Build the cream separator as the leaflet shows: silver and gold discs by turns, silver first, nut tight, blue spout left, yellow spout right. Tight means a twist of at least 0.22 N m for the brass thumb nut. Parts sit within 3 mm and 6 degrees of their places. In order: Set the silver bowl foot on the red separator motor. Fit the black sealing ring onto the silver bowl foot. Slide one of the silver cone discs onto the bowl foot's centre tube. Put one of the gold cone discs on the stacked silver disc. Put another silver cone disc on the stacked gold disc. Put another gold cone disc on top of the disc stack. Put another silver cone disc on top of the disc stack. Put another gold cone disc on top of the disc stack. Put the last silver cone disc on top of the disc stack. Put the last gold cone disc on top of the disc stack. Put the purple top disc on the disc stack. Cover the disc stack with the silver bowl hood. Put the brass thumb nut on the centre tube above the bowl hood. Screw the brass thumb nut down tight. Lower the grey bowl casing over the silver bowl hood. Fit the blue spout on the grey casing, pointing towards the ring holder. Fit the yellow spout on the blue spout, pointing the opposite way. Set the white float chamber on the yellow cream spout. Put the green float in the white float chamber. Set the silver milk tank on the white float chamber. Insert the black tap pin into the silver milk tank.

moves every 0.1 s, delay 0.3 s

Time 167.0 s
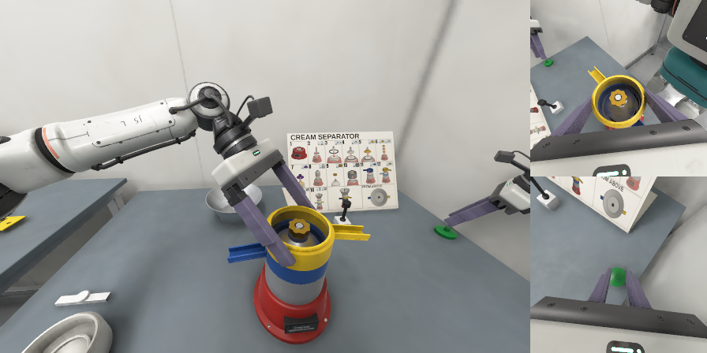C527 R645593357475589538584500555034e628535264 L517558308559574467452500412114e415525292

hold
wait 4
L500496500
L501487500
L499476499
L495466498501499501500
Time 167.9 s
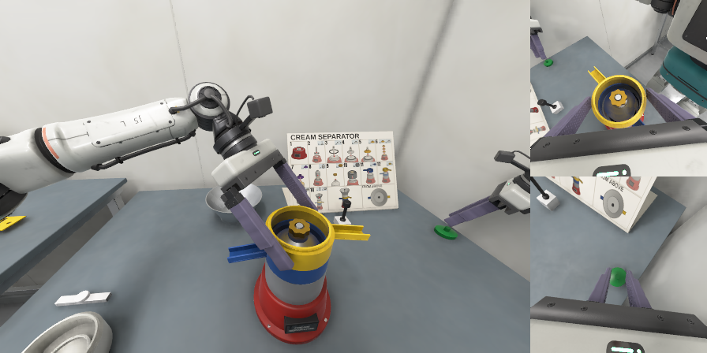C527 R645593357475589538584500555034e628535264 L517558308559574467452500412128e415524292

L485466496
L468478491501498502500
L453492488501497503500
L448499487502497503500e458498477
L448501487502498504500e460498474
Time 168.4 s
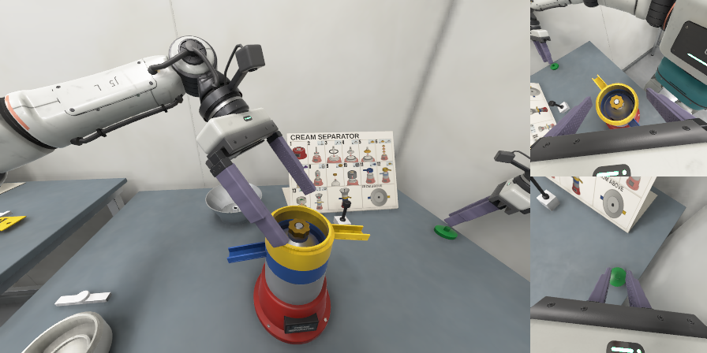C527 R644594357475589538584500555034e628535264 L509543306558576470453500412128e411518288

L448501486501498504500
L448501486501498504500
L448501486501498504500
L448501486501498504500
L447501486501497504500
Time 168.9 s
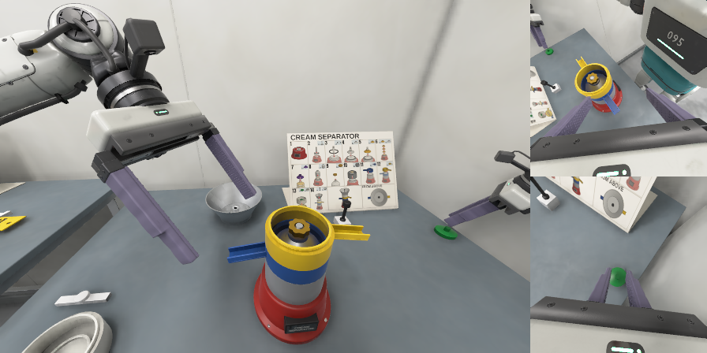C527 R645593357475589538584501555034e628535264 L484543300555580475458501409128e393518277

L447501487501497505500e475506467
L448501487501498505500e479506469
L448501486501498504500e481509469
L447501486501498504500e483511470
L448503486501498505500e486510471
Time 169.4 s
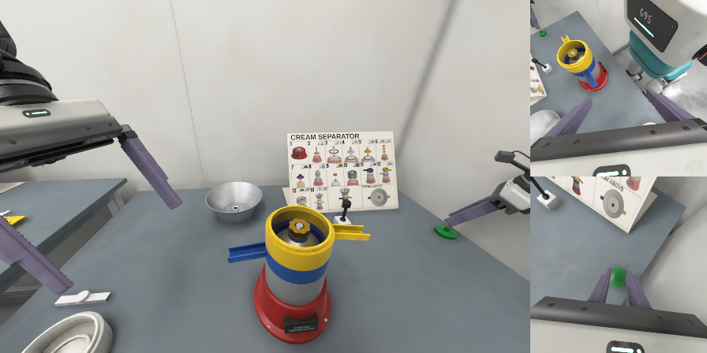C527 R645593357475589538584500555034e628535264 L456543292551584481464501407128e376522260

L449508487500497505500
L452516488500497504500
L460529490501498503500
L471541493500499503500
L483548496
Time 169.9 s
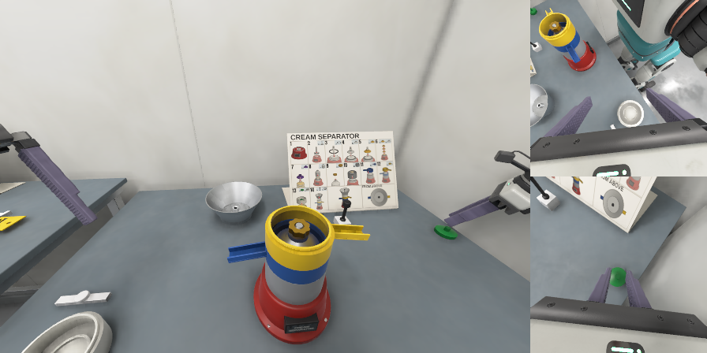C527 R645593357475589538584500555034e628535264 L425547284546588486469500405128e366531239

L493551499
L498552500
L499549500501500501500
L499543500
L500535500
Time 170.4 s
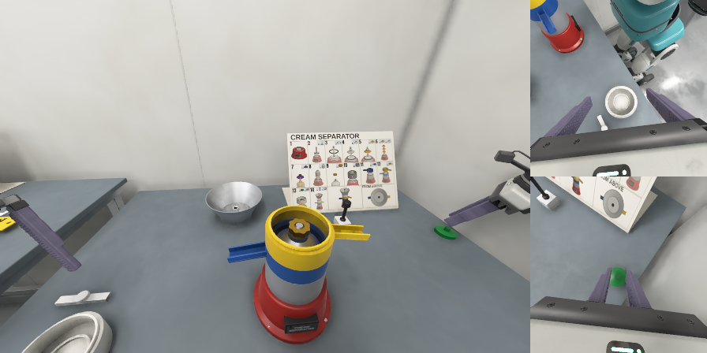C527 R645593357475589538584500555034e628535264 L417573282544589486470500405128e363540226

L500525500
L500516500
L500507500
hold
hold
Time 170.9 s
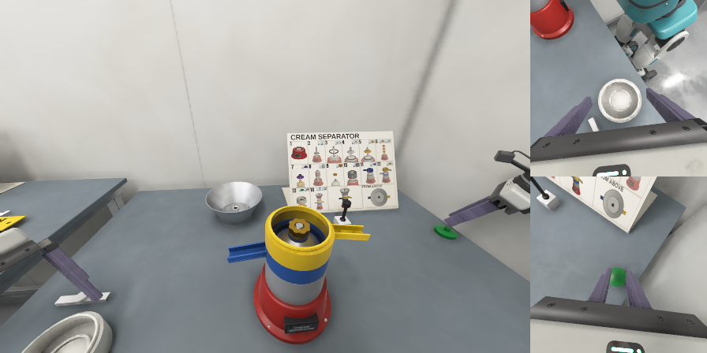C527 R645593357475589538584500555034e628535264 L417590282543589486470500405128e362542221

L500509500
L500518500
L500522500
L500521501
L500517500
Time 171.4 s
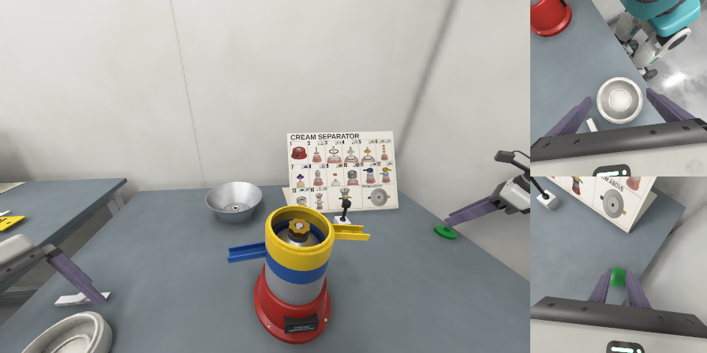C527 R645593357475589538584500555034e628535264 L417594282543589486470500405128e362542221

L500512500
L500506500
hold
hold
L500500500500500500482
